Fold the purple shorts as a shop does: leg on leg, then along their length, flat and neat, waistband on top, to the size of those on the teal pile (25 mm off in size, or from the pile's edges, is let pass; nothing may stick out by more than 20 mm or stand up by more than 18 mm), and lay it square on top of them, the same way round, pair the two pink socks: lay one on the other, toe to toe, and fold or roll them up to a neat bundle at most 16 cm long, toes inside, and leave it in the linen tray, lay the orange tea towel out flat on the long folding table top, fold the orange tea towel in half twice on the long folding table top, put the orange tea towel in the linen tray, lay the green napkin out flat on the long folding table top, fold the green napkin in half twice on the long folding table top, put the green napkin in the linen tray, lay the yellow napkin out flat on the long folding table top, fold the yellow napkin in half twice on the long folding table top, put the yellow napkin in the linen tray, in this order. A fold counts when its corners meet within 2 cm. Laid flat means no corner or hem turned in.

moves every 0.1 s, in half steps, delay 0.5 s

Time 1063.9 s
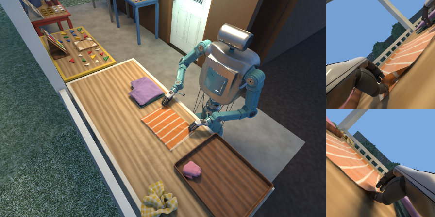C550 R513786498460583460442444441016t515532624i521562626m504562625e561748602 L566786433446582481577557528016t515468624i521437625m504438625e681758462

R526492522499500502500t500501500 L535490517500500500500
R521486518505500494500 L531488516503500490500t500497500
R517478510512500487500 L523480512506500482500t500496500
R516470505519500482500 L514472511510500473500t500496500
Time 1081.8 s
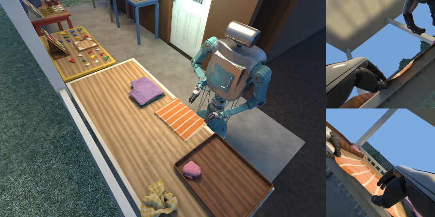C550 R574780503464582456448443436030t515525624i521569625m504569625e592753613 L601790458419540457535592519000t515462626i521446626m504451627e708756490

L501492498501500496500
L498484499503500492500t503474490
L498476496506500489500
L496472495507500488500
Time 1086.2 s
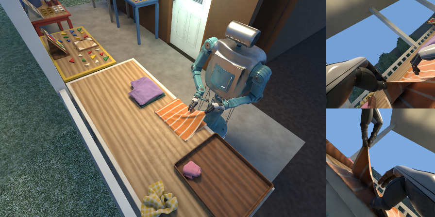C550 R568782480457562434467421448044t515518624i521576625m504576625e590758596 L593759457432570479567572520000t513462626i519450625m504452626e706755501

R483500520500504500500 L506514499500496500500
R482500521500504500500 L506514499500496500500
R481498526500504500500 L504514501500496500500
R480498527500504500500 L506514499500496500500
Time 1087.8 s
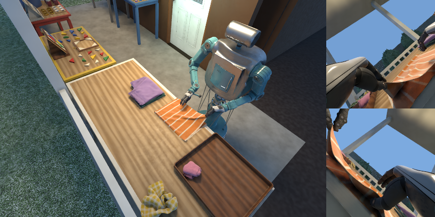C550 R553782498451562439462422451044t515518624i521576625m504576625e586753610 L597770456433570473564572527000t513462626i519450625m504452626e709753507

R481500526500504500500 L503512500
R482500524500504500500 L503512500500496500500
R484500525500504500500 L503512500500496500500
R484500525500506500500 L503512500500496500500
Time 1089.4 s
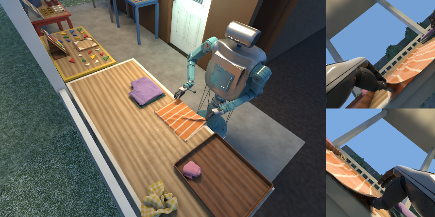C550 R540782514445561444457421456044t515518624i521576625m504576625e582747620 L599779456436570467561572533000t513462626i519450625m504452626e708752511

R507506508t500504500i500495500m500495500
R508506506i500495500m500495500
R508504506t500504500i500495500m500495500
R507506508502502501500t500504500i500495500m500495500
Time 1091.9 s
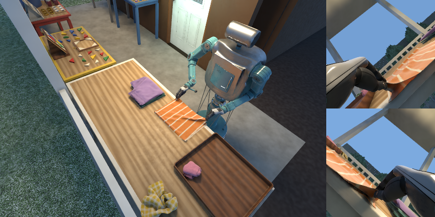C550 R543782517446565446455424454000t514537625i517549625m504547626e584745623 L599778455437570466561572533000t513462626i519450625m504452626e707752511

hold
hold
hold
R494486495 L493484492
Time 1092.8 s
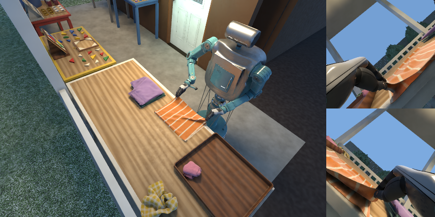C550 R542776515450570448451428451000t514537625i517549625m504547626e581744624 L598777453437570466561572533000t513462626i519450625m504452626e706753511

R468440473 L462438467e461520445
R465440473 L461438465499500502500e459520439
R463442472499500502500 L461436463498500503500e459518429
R463440469498500503500 L461434463498502506500e459512421
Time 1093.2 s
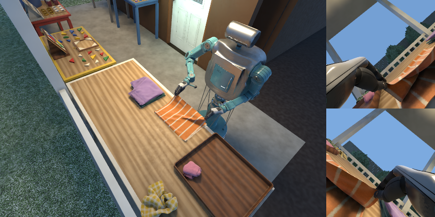C550 R537765511449570449451428451000t514537625i517549625m504547626e575742621 L592766447437570466562572533000t513462626i519450625m504452626e699756507

R460438467496500505500 L459434464498502506500e458506416
R457434467495500506500 L458434466498500506500e458500413
R454434465494500505500 L457438465496500505500e459492411
R453436462495500504500 L458442463495500506500e461486413
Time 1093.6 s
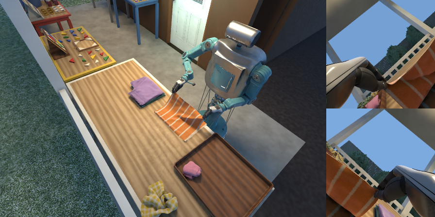C550 R530753506449569449451428451000t514537625i517549625m504547626e567740616 L584752440436569466561572532000t513462626i519450625m504452626e690760494

R452446461495500504500 L455450461497500508500e462480414
R449460459496500505500 L452462461498500506500
R447478457496500505500 L449474459496500505500
R445490456495500504500e484494455 L444486458496500505500e452482464
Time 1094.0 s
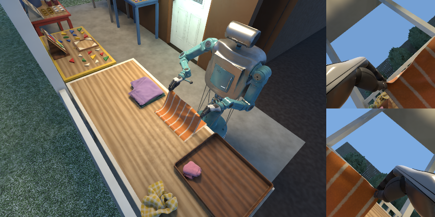C550 R521739499447566447454425453000t514537625i517549625m504547626e559737608 L575739432433566465558575531000t513462626i519450625m504452626e681760476

R443496452495500504500 L439494454499500504500
R440496450496500505500 L437496450499500504500
R436498449496500505500 L434496448498500506500
R435498451 L434498448
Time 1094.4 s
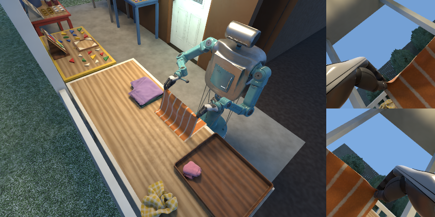C550 R510730490445563445456422455000t514537625i517549625m504547626e553735599 L565730424431562463555578529000t513462626i519450625m504452626e672756463

R436504452496500502500 L436504449498500503500
R442512454 L441510453
R453528462 L452526464
R470540477503500500500e505500466 L470540480501500498500
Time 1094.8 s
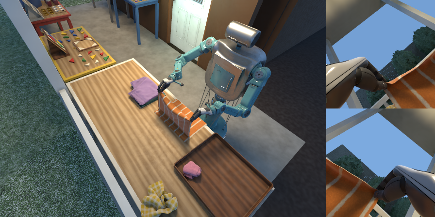C550 R497729480443560444458420457000t514537625i517549625m504547626e550734587 L551729414429559463552580528000t513462626i519450625m504452626e661752456

R505538506505500496500 L505540506502500494500
R539530535506500495500 L537532531503500492500
R563526553506500492500 L561526549504500491500
R571524559506500492500 L571524556504500491500
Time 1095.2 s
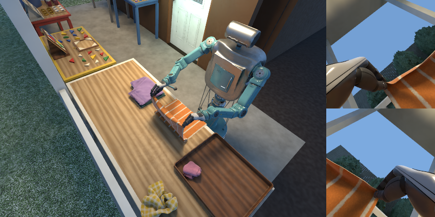C550 R485732470443558443459419458000t514537625i517549625m504547626e550733575 L539731404428558462551581528000t513462626i519450625m504452626e651745452

R568526556508500493500e513510570 L567528553503500492500
R561530549506500495500 L563534550505500494500
R555536547505500496500 L559538545504500495500
R553542545502500497500 L557542541502500497500
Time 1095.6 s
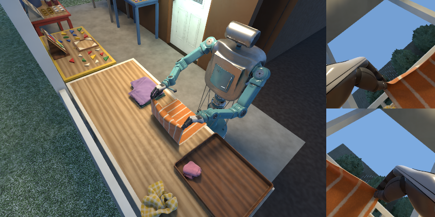C550 R491739475445563445456422455000t514537625i517549625m504547626e551735581 L545739409431563464555578529000t513462626i519450625m504452626e656750455

R552544544502500497500 L555546539501500496500
R550548543502500497500e531514546 L553546540501500496500
R550550540502500497500 L548546539502500497500
R548550539504500498500 L547548538504500495500
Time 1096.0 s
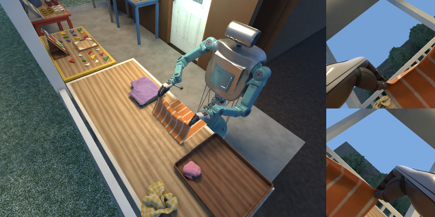C550 R504745486447567448453426452000t514537625i517549625m504547626e555738594 L558745419434567466559575531000t513462626i519450625m504452626e670756463

R547552538505500496500 L547554538
R545554537 L545556539501500496500
R543556535504500495500 L544558538504500495500
R545556534504500495500e536510529 L544556538504500495500
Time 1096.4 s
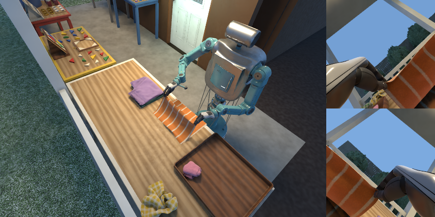C550 R515755495449569449452428451000t514537625i517549625m504547626e562742604 L570755428436569466561573532000t513462626i519450625m504452626e682759472

R546556532506500495500 L544556538503500492500
R546552532506500495500 L544552538503500492500
R537540528506500495500 L536540529503500492500
R526528519505500494500 L524526518503500492500
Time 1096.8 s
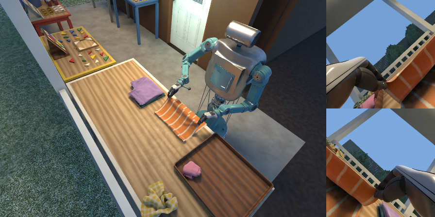C550 R525766503451572451450430449000t514537625i517549625m504547626e571745612 L579767436438571468563570533000t513462626i519450625m504452626e692760482

R513514510 L511514508
R505506504
hold
hold
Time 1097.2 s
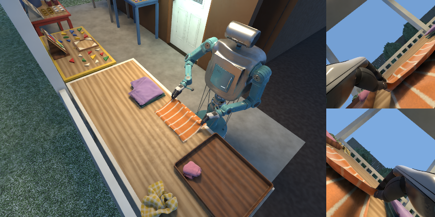C550 R534777509453575454447434446000t514537625i517549625m504547626e578746617 L588777443441575469566566535000t513462626i519450625m504452626e700758491

hold
hold
hold
R504500505499500502500 L504500505
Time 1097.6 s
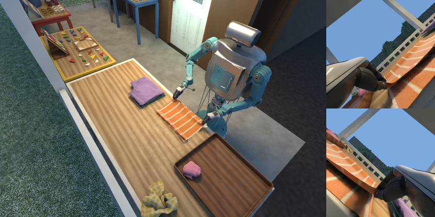C550 R536779511455577454446436445000t514537625i517549625m504547626e579746618 L590779444443576470568565535000t513462626i519450625m504452626e702758492

R509502512 L507500510500498503500
R512502517498500503500 L511502516499498504500
R514504518496500505500 L513506520498500506500
R514508518496500505500 L514510518496500505500
R514510518496500505500e516498515 L515512516498498503500
R514512515495500504500 L515514514498498503500
R513514512495500504500 L513518512498500506500
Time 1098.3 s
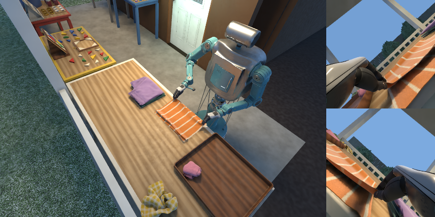C550 R537779512454576454447435446000t514537625i517549625m504547626e581746620 L591779446442576470567565536000t513462626i519450625m504452626e702757495

R510518510 L512520511498500506500
R510522510498500503500 L511522508498500503500
R508522506498500503500 L508518506498500503500
R508516503 L505514504
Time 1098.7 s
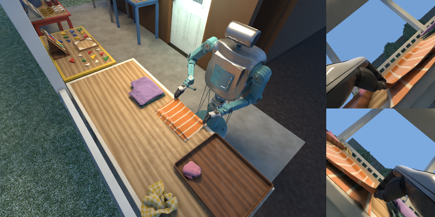C550 R540780516451573452449432448000t514537625i517549625m504547626e585746623 L594781449440573468564568535000t513462626i519450625m504452626e704756501

R503508502499500502500 L503508502
hold
hold
hold
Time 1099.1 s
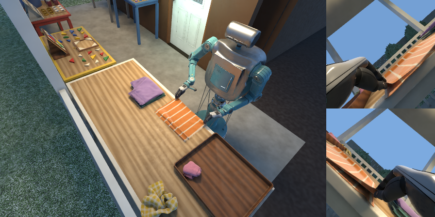C550 R542784518450570450451429450000t514537625i517549625m504547626e588747623 L596785451438571466562571534000t513462626i519450625m504452626e705755505

hold
hold
R498500499
hold
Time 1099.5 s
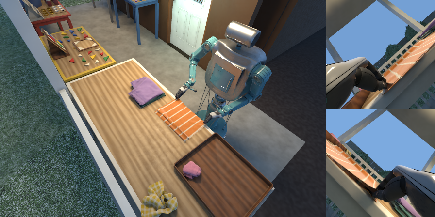C550 R543786518449570449452428450000t514537625i517549625m504547626e589747623 L596786452437570466561571534000t513462626i519450625m504452626e705755506

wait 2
R500498500t503520493i502487495m501495497 L500498500t504478491i501510495m500506496
R500496500t502509497i503498499m500504499 L500496500t503490496i502500499m500496498
R500496500t501496499i503511501m500516501 L498496499t502505498i502492499m500486500
R500496500t501492499i503516501m500514500 L498496499t501510499i501489500m500486500
R500496500t501490499i503517500m500514499 L500496500t501512499i500482500m500486500
R500496500t500493500i502510499m500507499 L500496500t500508500i500488500m500493500
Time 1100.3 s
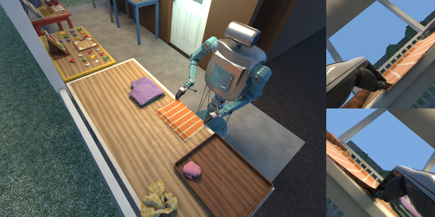C550 R543786518449570449452428450000t514537625i517549625m504547626e589747623 L596786452437570466561571534000t514462626i519450625m504452626e705755506

Rt500498500i501503499m500503500 Lt500502500i500495500m500497500
Ri500499500
hold
hold
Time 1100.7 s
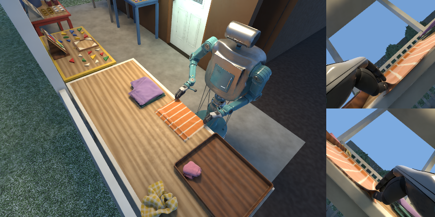C550 R543785518449570449451428450018t515530624i521563626m504562625e589747624 L596785452437570466561572534016t515470624i521439625m504437625e705755506

R500500507 L508500499
R501500516 L517500498
R502500524 L525500496
R504500528 L531500496
R507500530 L533500500
R513498530 L530500503
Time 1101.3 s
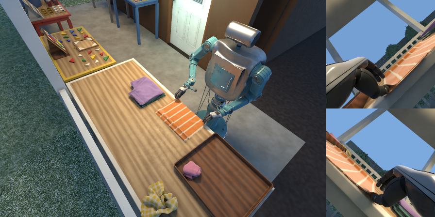C550 R543785518449570449451428450022t515528624i522565626m504565625e589747624 L596785452437570466561571534023t515472624i521434625m504434625e706755505

R516498529 L529500504
R517498528 L528498503
R516498522 L522498504
R514498515 L515500504
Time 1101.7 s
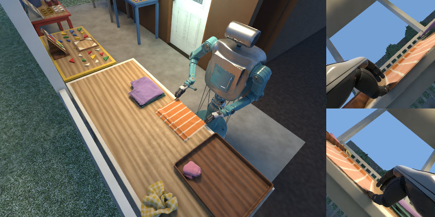C550 R543785523449570449452428450022t515528624i522565626m504565625e589744628 L602785451437570466561571534023t515472624i521434625m504434625e711752505

L508500503
hold
R500500500
hold
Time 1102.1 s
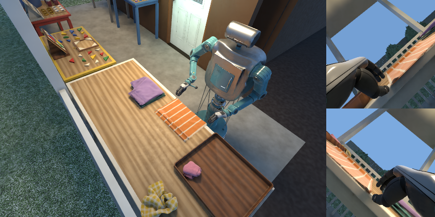C550 R546784529449570449452428450022t515528624i522565626m504565625e590740633 L608785452437570466561571534023t515472624i521434625m504434625e715750507

hold
R499480494504504495500i500499500 L494480498501506496500
R498458486507510490500t500505499i499496499m500498499e494498498 L488458496504512491500t500495499i500503499m500502499
R498444476512514484500t500501500i500498500m500498500 L480444493508520483500t500499500i500502500m500502500
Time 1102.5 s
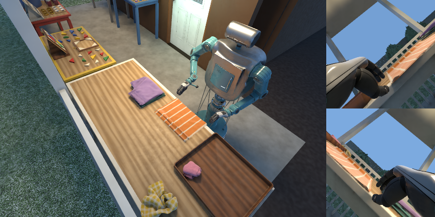C550 R548784531449570449451428450022t515528624i522565626m504565625e591740634 L609785452437570466561571534023t515472624i521434625m504434625e716749507

R499446472516516482500t500502500i500497500m500499500 L473444492508526479500t500497500i500502500
R500464470516516479500t501509498i500494498m500497499 L468462496505528476500t501491498i500506499m500503499
R501486468513516480500t500499500i500499500m499500500 L467484500501528476500t500500501i500501500m500501500e481484346
R501498468511516478500t500505499i500497499m500498500 L466496502501528476500t500494498i500504499m500503499
R501500468511516478500t499496502i500504501m500500501 L466498499499530474500t499504501i500498501m500500501
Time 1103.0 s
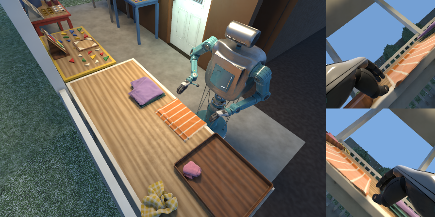C550 R547777528451575456444434450018t515531624i521563625m504564625e589740633 L607777452439575473568566530018t515469624i521436625m504435625e720749494

R498498469511516478500t500502500i500499500m500499500 L464500498499530474500i500498501
R497498468511516478500t500497501i500503501m500501500 L464500498498530476500
R497500468510516477500 L463500499500528477500
R498502466510516477500 L463498499500528477500
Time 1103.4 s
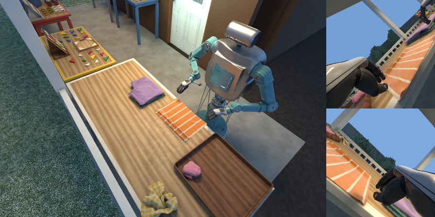C550 R548773522458585469429448452013t515533623i521560625m504563625e587747623 L601773452449585486584553516012t516466624i521439625m504438625e718746462

R498500466510518480500 L462498501501528476500
R497498468510518480500t500499500e493516417 L462498501499530474500
R497498468511516478500 L460496503498530476500
R495500466511516478500 L459496504500528477500
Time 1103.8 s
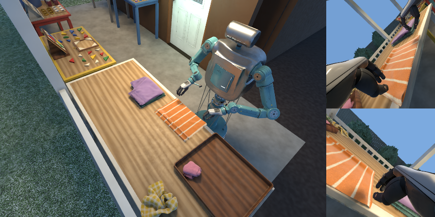C550 R548773516470593480417464458015t515532624i521562625m504563625e587754608 L594773452463593494593537497016t515468624i521438625m504437626e705739441

R495502466511516478500 L456496505501528476500
R494502468510516480500 L458498503500528477500
R495502474508514483500 L465498503499522482500
R497500480506510489500 L475500504500516487500
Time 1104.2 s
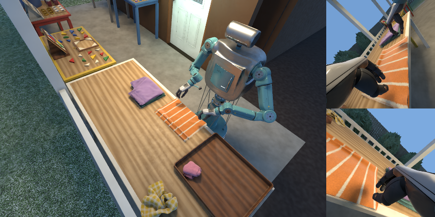C550 R548773510483598490408481466017t515531624i521562625m504563625e586758591 L586773452480598498595519477016t515468624i521438626m504437626e689734430

R500500490502504494500 L489500502500508493500
L497500500
R500500500500500500500
hold
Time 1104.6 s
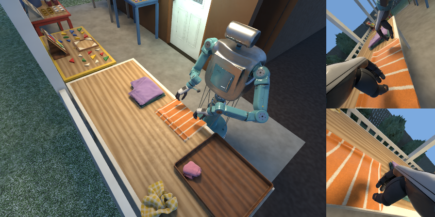C550 R547774503497600499403496476017t515531624i521562625m504563625e585757576 L578773453496600500591504459016t515468624i521437626m504437626e672731428

hold
B505500500
B517500500
B532500500
B542500500
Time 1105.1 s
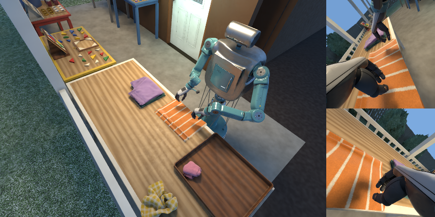C550 R547774502499600500402499478017t515531624i521562625m504563625e585757573 L577773453499600501590501456016t515468624i521437626m504437626e668730428

B543500500
L500500500 B533500500
B516500500
hold
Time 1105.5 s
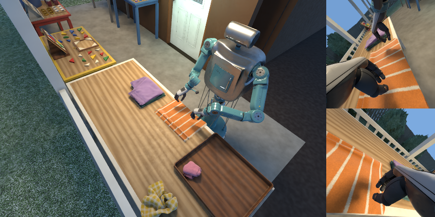C550 R542773498499600500402499478017t515531624i521562625m504563625e580757569 L572773450498600500590502456016t515468624i521437626m504437626e663730424

hold
hold
hold
hold
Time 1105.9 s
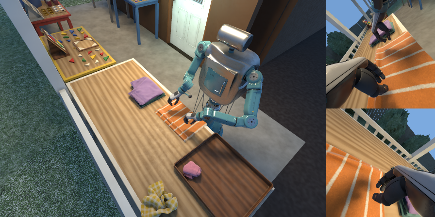C550 R530774489500600500402500478017t515531624i521562625m504563625e568757560 L559774440499600501590501456016t515468624i521437626m504437626e651730415

hold
hold
hold
R500516497 L500518500
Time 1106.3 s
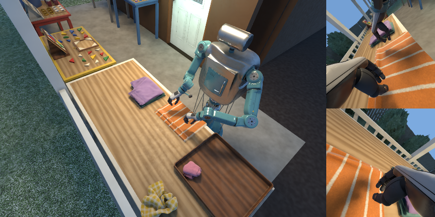C550 R531774490499600500402499478017t515531624i521562625m504563625e569757561 L561773441499600501590501456016t515468624i521437626m504437626e652730415

R500532497 L499536502
R500542497 L499544502
R500540497 L497542500
R500540497 L497542500
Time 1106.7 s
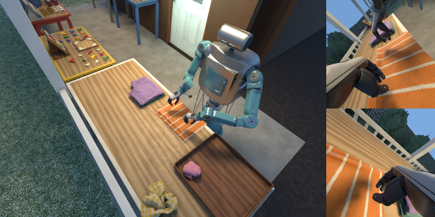C550 R531774490499600500402499478017t515531624i521562625m504563625e569757561 L561773441499600501590501456016t515468624i521437626m504437626e652730415

R500536497e493500512 L497540500
R500524497 L498526499
hold
R500500500
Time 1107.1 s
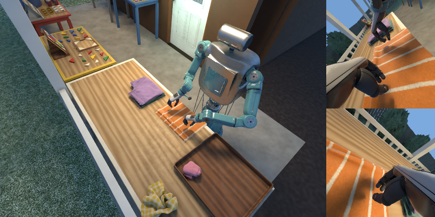C550 R531781489499600500402499478017t515531624i521562625m504563625e571758562 L560781441499600501590501456016t515468624i521437626m504437626e652733417

hold
hold
hold
hold
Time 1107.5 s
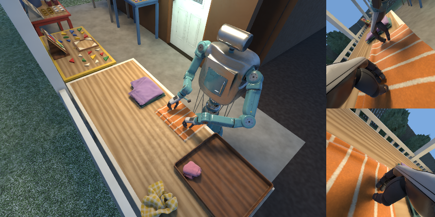C550 R530786489499600500402499478017t515531624i521562625m504563625e570758564 L560787441499600501590501456016t515468624i521437626m504437626e652735419

R502500501 L502500501
hold
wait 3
R500502500 L500502500
hold
